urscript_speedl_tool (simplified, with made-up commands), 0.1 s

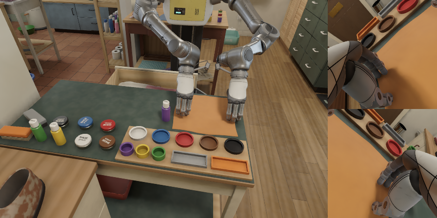R 90 560 690, -7 100 -2, -11 -3 -99, 37, tips 14 23 134, 24 74 135, 6 78 135, -11 76 131. L 275 560 659, 6 100 -4, 22 3 97, 39, tips 14 -22 134, 24 -76 135, 7 -79 135, -11 -77 131. Base. Camera 1376, 0 63 78, 100 0 0

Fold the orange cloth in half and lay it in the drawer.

right: speedl(in_tool([0.000, 0.000, 0.000, 0.00, 0.00, 0.00]), a=5)
right: rq_move(207)
right: set_thumb([0.002, 0.010, 0.000])
right: set_index([0.000, 0.000, 0.000])
right: set_middle([0.000, -0.011, 0.000])
right: set_ring([0.000, -0.020, 0.000])
left: speedl(in_tool([0.000, 0.000, 0.000, 0.00, 0.00, 0.00]), a=5)
left: rq_move(217)
left: set_thumb([0.007, -0.047, -0.017])
left: set_index([-0.005, 0.028, -0.009])
left: set_middle([0.000, 0.022, -0.004])
left: set_ring([0.000, 0.011, 0.000])
set_base([0.000, 0.000, 0.00])
